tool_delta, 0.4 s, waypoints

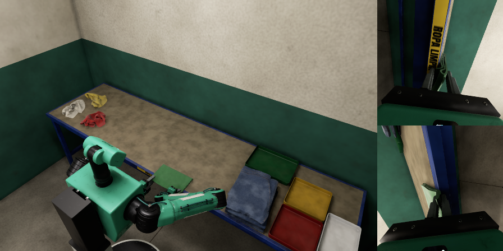R -67 1460 1092, 49 50 72, -28 87 -41, 9. L -251 1461 1202, 56 9 82, 5 -100 8, 30. Base. Camera 1470, 0 63 78, 100 0 0

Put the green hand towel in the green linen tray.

R500502501499500500496 L500502499500500500496
